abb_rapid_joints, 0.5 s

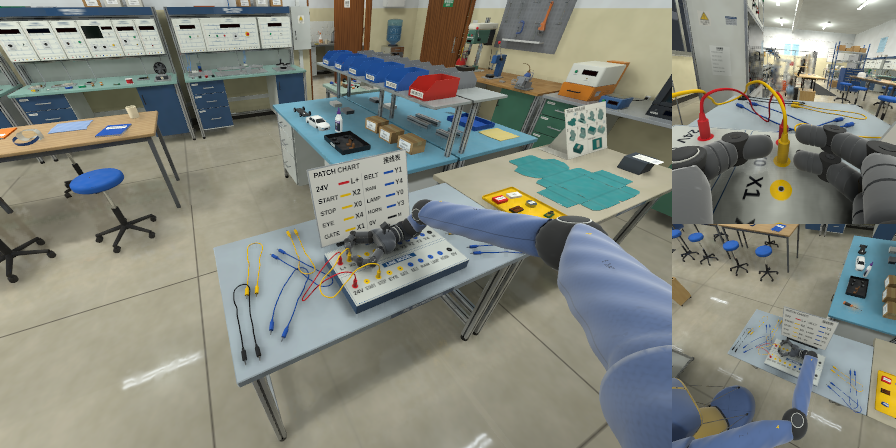R joints 70 36 -95 62 -46 75 111, 821 -118 70, -34 93 -13, 94 34 2, 22, tips 0 -23 158, 15 21 160, -15 21 160. Torso joints 723. Base. Head -5 38. Camera 144 -14 751, 78 -7 -62, -9 -100 0
MoveAbsJ [70.3,36.2,-95.4,62.3,-45.8,74.8,110.7], vmax, fine, tool0;
g_MoveTo 21.8;
Set_thumb [0.0,-23.2,158.3];
Set_index [15.2,20.9,159.9];
Set_middle [-15.2,21.3,159.8];
Set_torso [723.1];
Set_base [0.0,0.0,0.0];
Set_head [-5.0,38.1];

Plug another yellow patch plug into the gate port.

MoveAbsJ [72.3,36.7,-97.6,61.1,-46.4,77.2,109.9], vmax, fine, tool0;
g_MoveTo 20.9;
Set_thumb [0.0,-22.6,158.4];
Set_index [15.2,21.4,160.2];
Set_middle [-15.2,21.1,159.8];
